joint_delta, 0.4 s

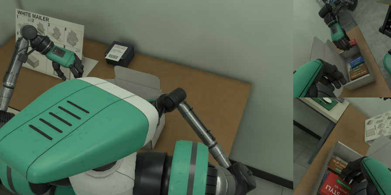R joints 28 30 -36 123 58 -85 -14, 358 -21 135, -5 2 -100, 33 94 1, 40, tips 15 21 124, 21 75 125, 5 76 125, -12 75 122, -27 73 109. L joints 47 52 -13 98 101 -110 -54, 418 284 293, 0 0 -100, 2 100 0, 34, tips 15 -23 125, 21 -71 125, 4 -71 125, -12 -72 122, -27 -74 109. Torso joints 337. Base. Camera -295 -204 1094, 63 17 -76, 19 -98 -6

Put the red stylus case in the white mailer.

R600356404339455517474485t501524494i499486497m499494499r500495499l500500500 L499500500500500500500501t500500499i500500500m500500500l500500500
